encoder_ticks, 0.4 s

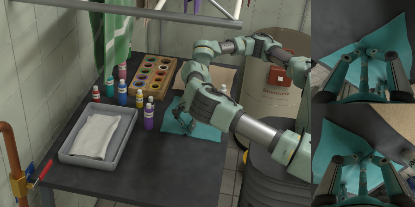R joints 76 60 -72 108 -136 120 6, 459 -337 14, 1 0 -100, -100 0 -1, 1, tips 0 -11 143, 1 5 139, -8 5 143. L joints 100 -14 -106 69 -100 91 52, 462 -167 17, 0 -1 -100, 100 -1 0, 3, tips 0 17 145, 3 -1 147, -7 1 147. Torso joints 173. Base. Camera 314 1123 1027, 18 -80 -57, -97 -23 3
2916,2728,1226,3278,501,3415,2118,1,0,-11,143,1,5,139,-8,5,143,3189,1886,839,2831,907,3079,2641,3,0,17,145,3,-1,147,-7,1,147,173,0,0,2048

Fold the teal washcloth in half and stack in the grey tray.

2912,2733,1223,3272,499,3412,2112,20,0,12,128,-18,-10,122,18,-11,119,3187,1893,834,2837,904,3078,2642,35,0,-7,131,-32,19,111,33,19,111,173,0,0,2048
